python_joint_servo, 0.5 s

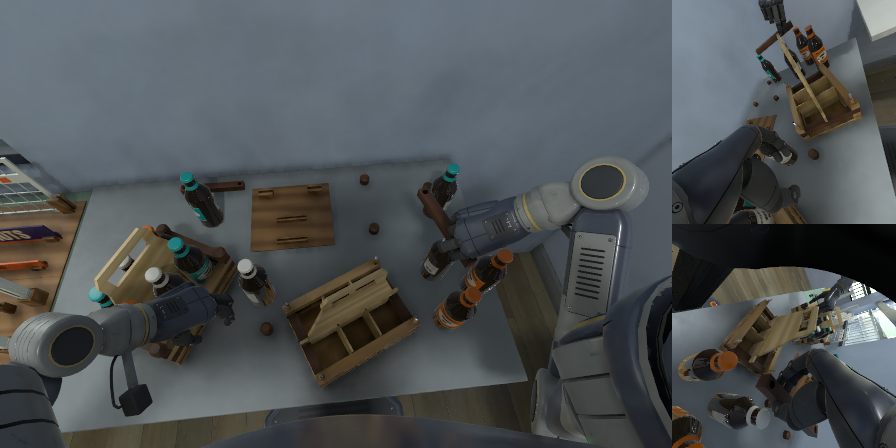R joints 89 23 -64 114 67 -115 -105, 338 -257 239, 37 2 -93, -26 96 -9, 15, tips 14 31 124, 23 61 126, 6 61 125, -10 42 56, -22 42 51. L joints -55 -58 47 128 64 -54 -44, 250 203 173, -1 0 -100, -58 81 0, 41, tips 15 -19 124, 24 -75 125, 6 -74 125, -10 -40 66, -21 -39 59. Torso joints 750. Base. Head -6 60. Camera 98 -7 774, 49 -5 -87, -10 -99 0
right.servo_j([1.547, 0.401, -1.116, 1.996, 1.165, -2.009, -1.834])
right.gripper.move(0.015)
right.move_thumb(0.014, 0.031, 0.124)
right.move_index(0.023, 0.061, 0.126)
right.move_middle(0.006, 0.061, 0.125)
right.move_ring(-0.010, 0.042, 0.056)
right.move_little(-0.022, 0.042, 0.051)
left.servo_j([-0.967, -1.012, 0.824, 2.237, 1.116, -0.944, -0.770])
left.gripper.move(0.041)
left.move_thumb(0.015, -0.019, 0.124)
left.move_index(0.024, -0.075, 0.125)
left.move_middle(0.006, -0.074, 0.125)
left.move_ring(-0.010, -0.040, 0.066)
left.move_little(-0.021, -0.039, 0.059)
torso.move(0.750)
base.move(0.000, 0.000, 0.000)
head.move(-0.100, 1.050)

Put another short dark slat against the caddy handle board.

right.servo_j([1.813, 0.346, -1.434, 2.122, 1.160, -2.007, -1.826])
right.gripper.move(0.000)
right.move_thumb(0.017, 0.048, 0.119)
right.move_index(0.022, 0.051, 0.122)
right.move_middle(0.006, 0.053, 0.122)
right.move_ring(-0.010, 0.043, 0.056)
right.move_little(-0.021, 0.042, 0.051)
left.servo_j([-0.968, -1.013, 0.827, 2.239, 1.117, -0.946, -0.767])
head.move(-0.102, 1.049)
